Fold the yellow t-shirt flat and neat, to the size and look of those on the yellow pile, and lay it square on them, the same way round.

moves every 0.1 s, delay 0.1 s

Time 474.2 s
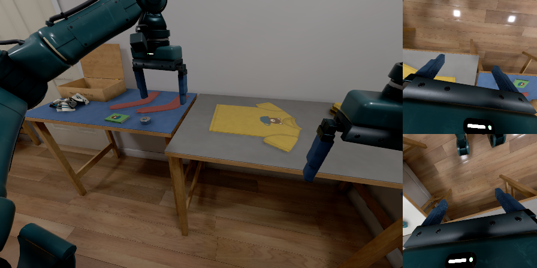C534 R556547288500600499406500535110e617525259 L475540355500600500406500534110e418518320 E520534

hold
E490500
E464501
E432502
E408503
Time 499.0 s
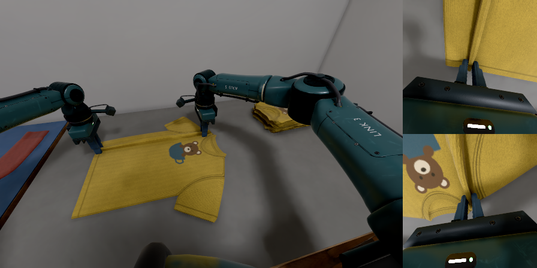C539 R505601377499600500475500597011e559536326 L409601354500600501524501403011e395538281 E486539

R500505500500500499496 L499504500499499500496
hold
R501504501500500500503
L499505499500500500503
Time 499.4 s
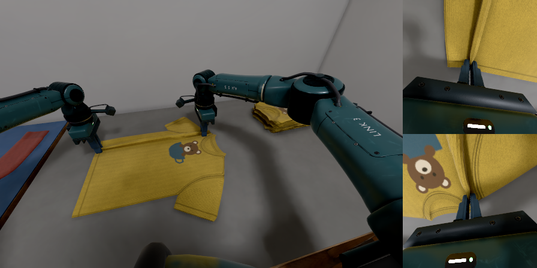C539 R505601377500600500475500597005e559536326 L409601354500600501524500403005e395538281 E486539

R500504501500500500495 L499505499500500500495
R500504500 L499504500
hold
R501505500
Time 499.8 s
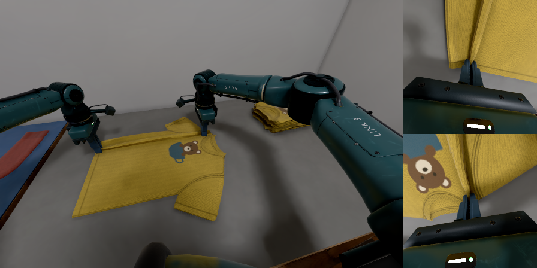C539 R505601377500600500475499597004e559536326 L409601354500600501524501403003e395538281 E486539

hold
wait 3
R501497501499501499500 L499499499
R501490501 L499492499499500501500
R500484501501500500500 L499485500500500501500
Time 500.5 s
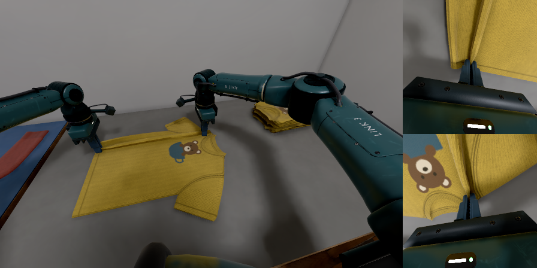C539 R505600377500600500476500597004e559536326 L409600353500600500524500403003e394537280 E486539

R500480501 L500480500501500501500
R500479501502500500500 L499479500502500501500
R499478501502500500500 L499478501502500501500
R500477501503500500500 L500477501503500501500
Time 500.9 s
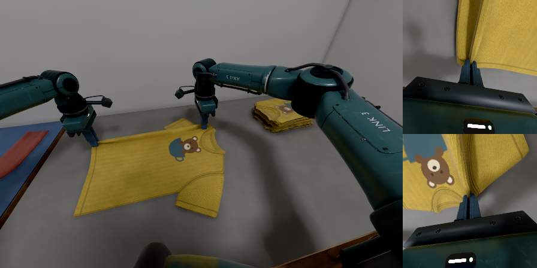C539 R505591378500600503476498597004e560531325 L409591354499600502524503403003e394533279 E486539

R500475502503500501500 L500475502503500501500
R500474502503500501500 L499474502504500501500
R499473502504500501500 L499473502504500501500e498485496
R499472503506500501500 L499472503505500501500
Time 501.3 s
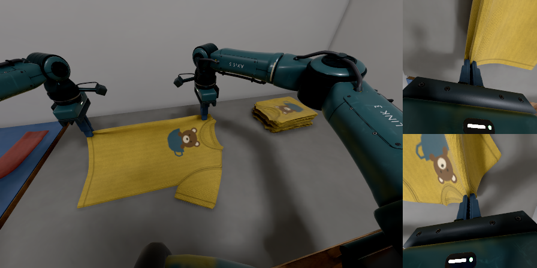C539 R504580379499600508476492597004e562526324 L409580354497600508524508403003e392528277 E486539

R499471504507500502500 L499471504506500501500
R499471505508500502500 L499471505508500502500
R499470506508500502500 L499470506509500503500
R498469507510500503500 L498469507510500503500
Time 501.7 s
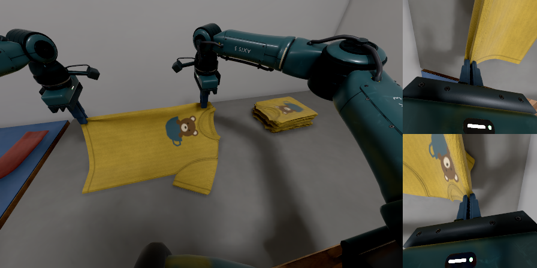C539 R504567381496598518476481595004e564520323 L409567357495598519524519405003e391523275 E486539

R498469508511500503500 L498468508511500503500
R498469509511500503500 L498469508512500503500e496486491
R497469509511500503500 L498469509512501503500
R497469510512500503500 L497469510512500503500
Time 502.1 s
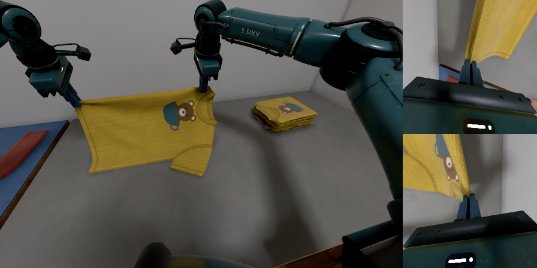C539 R503556384492595532477467592004e566516321 L408556359491594532522534409003e390519272 E486539

R497470510512500503500 L497470510512500503500
R498471510512500503500 L498471511511500503500
R498472511512500503500 L498472511511500503500
R497472512511500503500 L498472512511500502500
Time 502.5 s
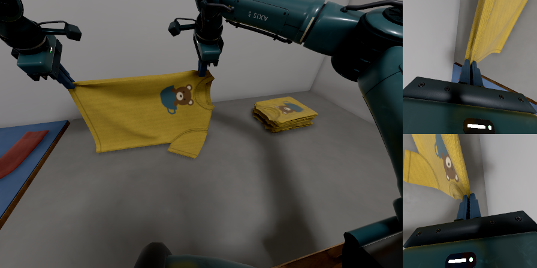C539 R502541389488586549479449583004e569510319 L407541365487586549520551416003e389514270 E486539

R496473513511500503500e498489496 L497473512511500502500
R496474514511500503500 L496474514511500503500e502491497
R497476515510500503500 L496476515511500503500
R497477515510500503500 L496477516510500503500
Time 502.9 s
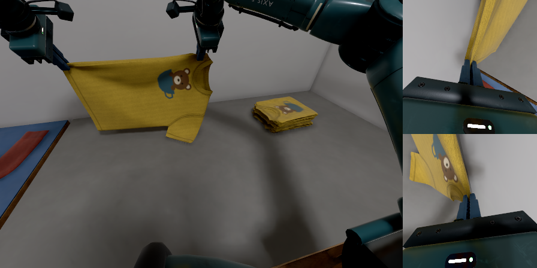C539 R500530395485577562481436575004e568506318 L405530370484577562518564425003e390511269 E486539

R495478516510500502500 L496478516510500502500
R495479516510501502500 L496478516510500502500
R496480515510500502500 L496480515510500503500
R497481515509500503500 L497482515509500503500
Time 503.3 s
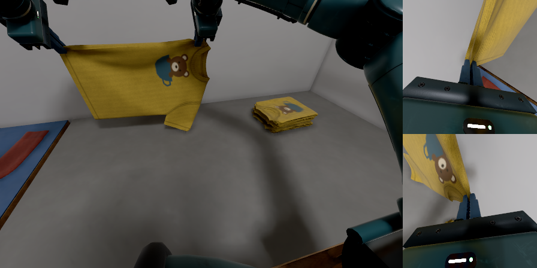C539 R499522400483569571483427567004e566505317 L404522376482568571516573434003e392510270 E486539

R496482515509500503500 L497483515508500502500
R496484515508500502500 L496484515508500502500
R496486514508500502500 L496486513508500502500
R497487512507500502500 L497487512507500502500
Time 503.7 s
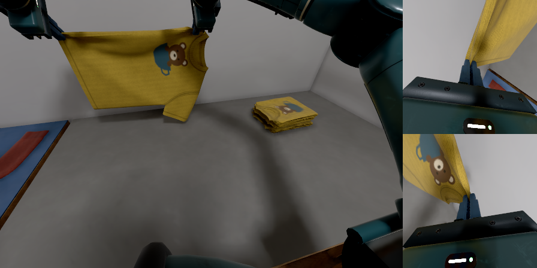C539 R497515407481559578485419557004e564505317 L402515383480559578513581443003e394510272 E486539

R497489510506500501500 L498489510506500501500
R498493506504500501500 L498493506
L499498502
hold
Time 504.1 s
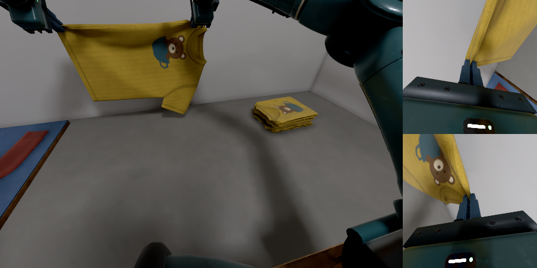C539 R496511410480553582487415552004e562505317 L402511386480554582512584448003e395510273 E486539

R501500500
hold
hold
hold
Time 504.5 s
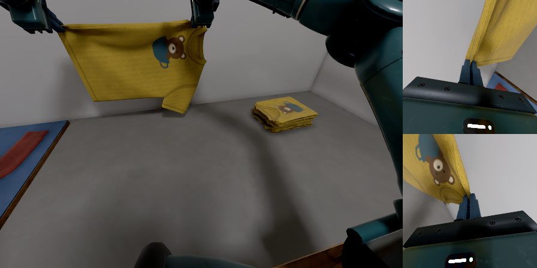C539 R496511410480553582487415552004e562505317 L402512386480554582512584448003e395510273 E486539

hold
hold
hold
hold
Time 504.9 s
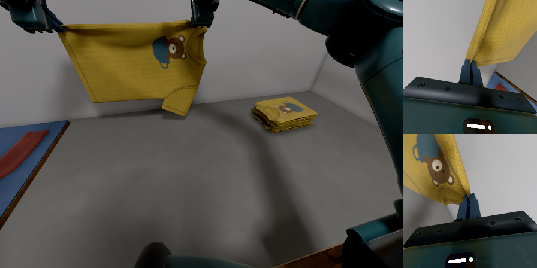C539 R496511410480553582487415552004e562505317 L402512386480554582512584448003e395510273 E486539

hold
hold
hold
hold
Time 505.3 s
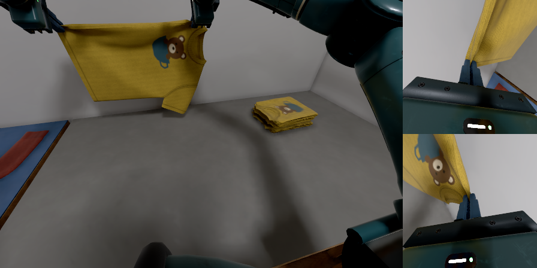C539 R496511410480553582487415552004e562505317 L402512386480554582512584448003e395510273 E486539

hold
hold
hold
hold
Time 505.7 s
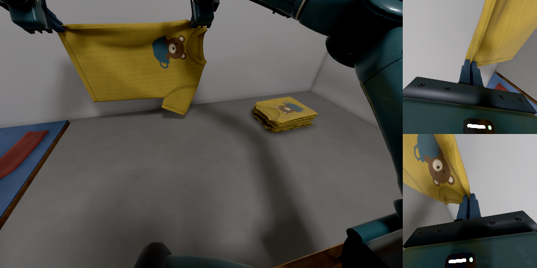C539 R496511410480553582487415552004e562505317 L402512386480554582512584448003e395510273 E486539

hold
hold
hold
hold
hold
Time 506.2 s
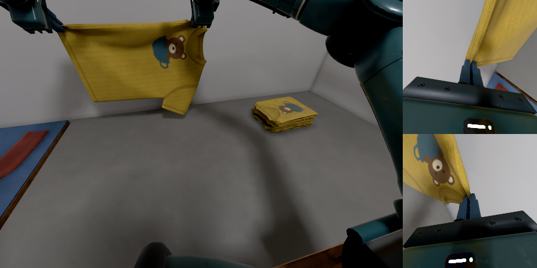C539 R496511410480553582487415552004e562505317 L402512386480554582512584448003e395510273 E486539

hold
hold
R502502495499500500500 L500501495
R504504489497500499500 L501503490499499500500e494497492
R505507486497500499500 L502506487497499499500
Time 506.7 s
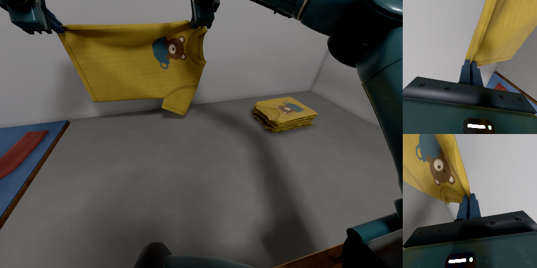C539 R497512408480555581486417553004e564504317 L402512384479554582513584448003e394509272 E486539

R504510486497500499500 L503510486496500499500
R504513486496500499500 L503513485496500499500
R504513484495500499500 L504514484496500499500
R505513482495500499500 L504513483496500499500
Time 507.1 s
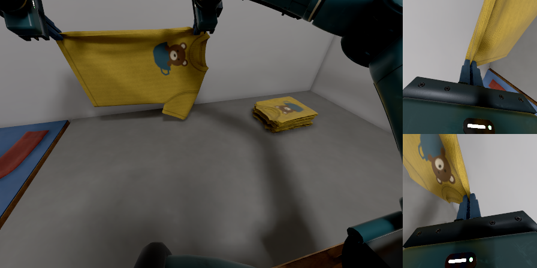C539 R499517402481560578485420558004e569504316 L403517378480559578514581443003e390510268 E486539

R505514482496500499500 L504514482495500499500
R505515481495500499500 L505515480495500498500
R506515479495500498500 L505515479495500498500
R506515478495500498500 L506515478495500499500e491500488
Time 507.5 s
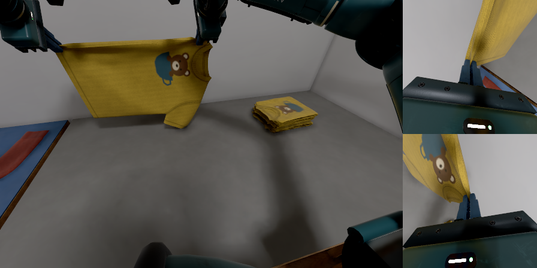C539 R501523393482565573484424563004e574505315 L405523369481564574516576438003e386512264 E486539

R506515477495500499500 L506515477494500499500e492499488
R506516476494500499500 L505515477494500499500e492501489
R507516476494500498500 L505517476494500498500e492503490
R506517476494500498500 L506518476494500498500
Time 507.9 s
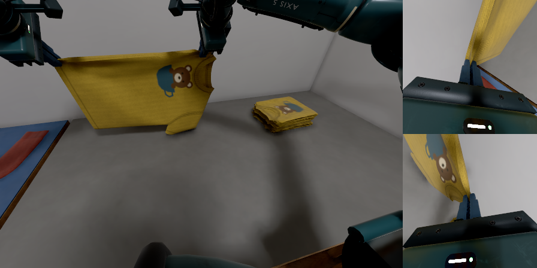C539 R503529384483570569483429568004e578506314 L407529361482570569517572432003e383512260 E486539

R507518476493500498500 L506519475494500499500
R507519475493500498500 L506520475493500499500
R506520475493500498500e509500496 L506520476493500498500
R506521475493500498500 L506520476493500498500
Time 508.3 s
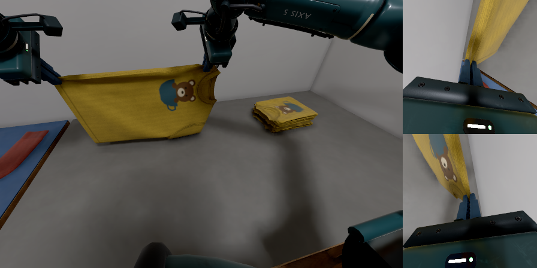C539 R506537374484577562481436574004e583507313 L410537350484576563518565426003e379514256 E486539

R507521475493500498500 L506521475493500498500
R507522475493500498500 L506522475492500498500
R507522475492500498500 L506522475492500498500e495503491
R507523475492500498500 L506523475493500499500e495502490
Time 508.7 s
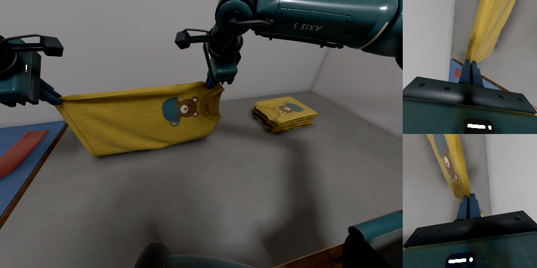C539 R508546363486583555479444580004e587508312 L413546340487582555520557420003e376517252 E486539

R507523475493500498500 L506522476493500499500
R506522476493500498500 L506523476492500498500
R506522476493501498500 L506523476493500498500
R506523476493501498500 L506523476493500498500
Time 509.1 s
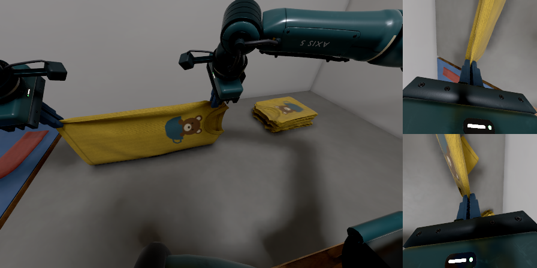C539 R511555353488588546478453585004e591511311 L415556329488588546521548415003e374519248 E486539

R507523476493500498500 L506523476493500498500
R507522477493500498500 L506522477493500498500
R506522477493500498500 L505523477493500499500
R506522478493500498500e504503499 L505523477493499499500
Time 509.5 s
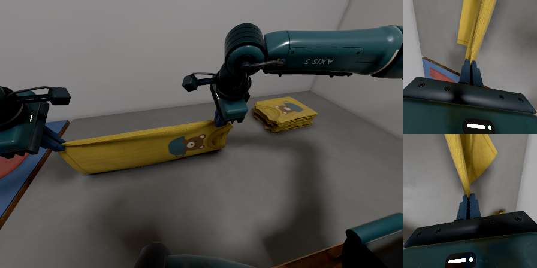C539 R514566341491593536477463590004e593514311 L418567318491593537522538410003e372523244 E486539

R506522478494500499500 L505522478494500499500
R506522478495500499500 L505522479495500498500
R505522479495500499500 L505522480495500498500
R505521481495500499500 L505521480495500499500
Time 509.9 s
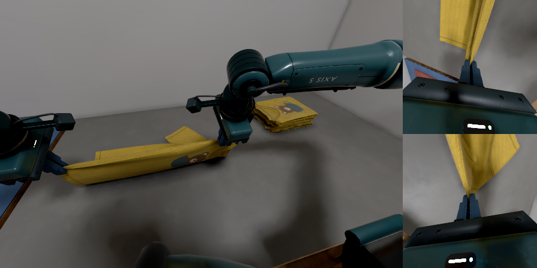C539 R516575333493595530477469592004e595516311 L420575310493595530523531408003e371526242 E486539

R505520481496500499500 L505521481495500499500e498503495
R505520481496500499500 L504520482496500499500
R505519482496500499500 L504519483497500499500
R505519483496500499500 L504519483497500500500
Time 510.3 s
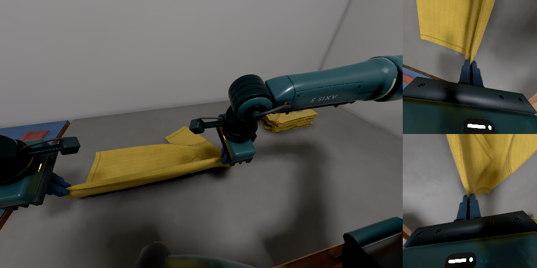C539 R518585324494597523477476594004e596520311 L423585301494597524524525406003e369529238 E486539

R504518484497500499500 L504518484497500500500
R504517485497500499500 L504517485497500499500
R504516486497500499500 L503516486497500499500
R504515487 L503515487497500499500
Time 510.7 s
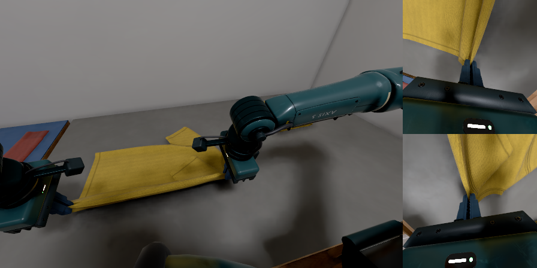C539 R520591318495598520476480595004e596523312 L424592295495598521524522405003e369531237 E486539

R503514488498500499500 L503515487
R503513489498500499500 L502513489498500500500
R503511490 L502511490
R502507494499500500500 L502507494
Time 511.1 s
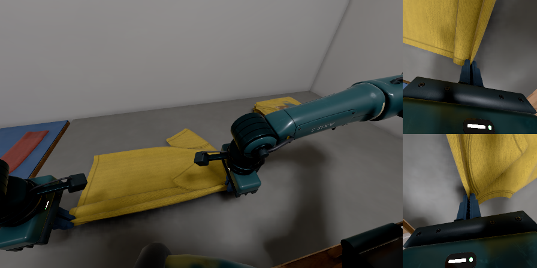C539 R521597313496598517476482595004e596527313 L425598290495598518524518405003e368534236 E486539

hold
hold
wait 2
R500501499498500499514 L500501499498500499514
R499503498497500499526 L501501497496500499527
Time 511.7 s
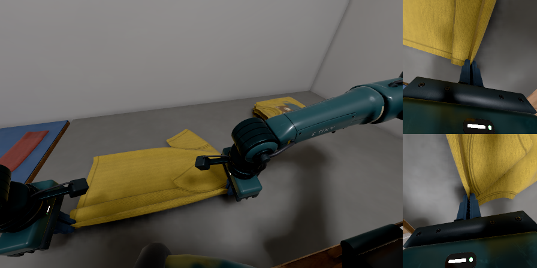C539 R521598312496599517476483596004e596527313 L426599289495598518524518405003e368534236 E486539

R500503497496500499500e498498501 L502501495494500498500
R501501494494500499536 L502500494494500498525
R502499493494500499500 L502499493494500499500
R502498493495499499500 L502498493495500499500
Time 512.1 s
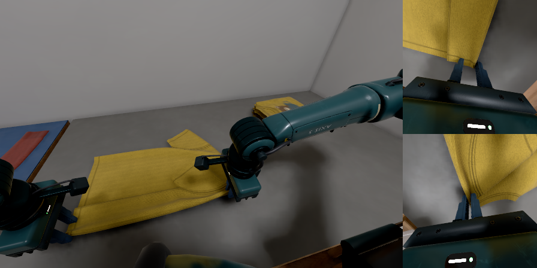C539 R521599310497599510476490597016e596527313 L426599287498600510524510403038e368534237 E486539

R501497495496500499500 L501497495496500499500
R500495497497500499500 L500496497497500499500
R500490499498500499500 L500491499
R500485500498500499500 L500484500498500500500
